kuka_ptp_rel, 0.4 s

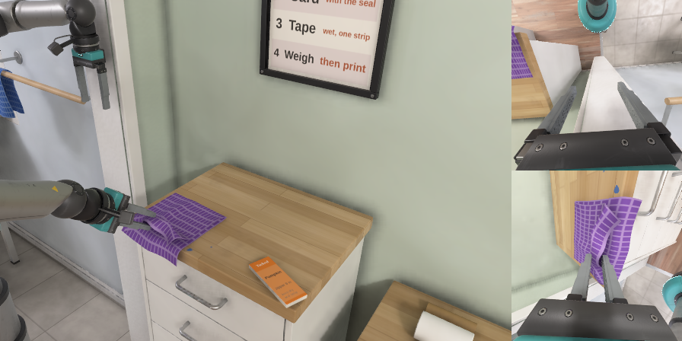R joints 88 128 -131 136 12 -16 -36, 256 -379 1055, 77 1 -64, -64 -1 -77, 19. L joints 101 12 -86 87 100 -96 76, 399 -39 1220, 0 0 -100, 0 100 0, 80. Torso joints 416. Camera -252 -1021 1617, 72 50 -48, 58 -82 3

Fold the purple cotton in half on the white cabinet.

R: PTP_REL {A1 0.21, A2 1.14, A3 -1.21, A4 -0.28, A5 -1.00, A6 1.04, A7 -0.35}
R: GRIP(0.3)
L: PTP_REL {A1 -0.02, A2 -0.02, A3 -0.01, A4 -0.08, A5 -0.01, A6 0.00, A7 -0.07}
